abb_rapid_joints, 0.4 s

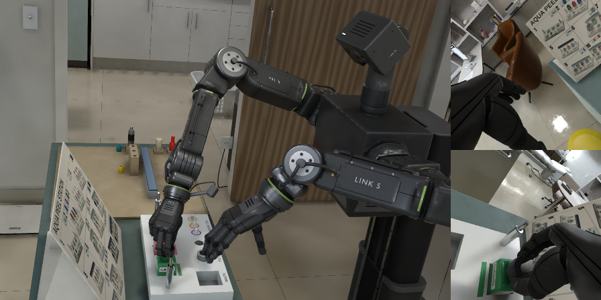R joints 113 7 -138 93 97 -11 26, 524 53 101, 1 0 -100, 52 85 1, 25, tips 11 19 104, 20 56 105, 6 58 105, -9 36 47, -19 35 43. L joints -3 105 15 123 86 -62 42, 453 344 290, 0 0 -100, -100 0 0, 81, tips 13 10 103, 18 -89 104, 3 -90 105, -11 -90 102, -24 -88 86. Torso joints 784. Base. Camera 709 1143 836, -24 -89 -39, -97 21 11
T_ROB_R: MoveAbsJ [113.1,6.9,-138.5,93.1,96.8,-10.7,25.9], vmax, fine, tool0;
T_ROB_R: g_MoveTo 25.3;
T_ROB_R: Set_thumb [10.7,19.0,104.1];
T_ROB_R: Set_index [20.2,56.0,104.9];
T_ROB_R: Set_middle [6.0,57.8,104.5];
T_ROB_R: Set_ring [-8.9,36.3,46.9];
T_ROB_R: Set_little [-18.6,35.4,43.1];
T_ROB_L: MoveAbsJ [-2.9,105.1,15.1,123.4,85.6,-62.2,41.7], vmax, fine, tool0;
T_ROB_L: g_MoveTo 80.6;
T_ROB_L: Set_thumb [12.6,10.3,103.3];
T_ROB_L: Set_index [17.7,-89.0,104.3];
T_ROB_L: Set_middle [3.3,-89.5,105.3];
T_ROB_L: Set_ring [-10.6,-90.1,102.1];
T_ROB_L: Set_little [-23.6,-87.9,85.7];
Set_torso [784.4];
Set_base [0.0,0.0,0.0];

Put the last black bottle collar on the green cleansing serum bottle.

T_ROB_R: MoveAbsJ [108.7,10.9,-129.9,97.9,62.2,-28.2,68.5], vmax, fine, tool0;
T_ROB_R: g_MoveTo 10.6;
T_ROB_R: Set_thumb [15.5,39.2,98.1];
T_ROB_R: Set_index [18.7,49.3,103.0];
T_ROB_R: Set_middle [5.4,48.1,101.2];
T_ROB_R: Set_ring [-9.1,36.6,46.8];
T_ROB_R: Set_little [-18.2,34.9,43.0];
T_ROB_L: MoveAbsJ [-2.8,105.1,15.1,123.5,85.6,-62.3,41.8], vmax, fine, tool0;
Set_base [0.1,0.2,0.0];
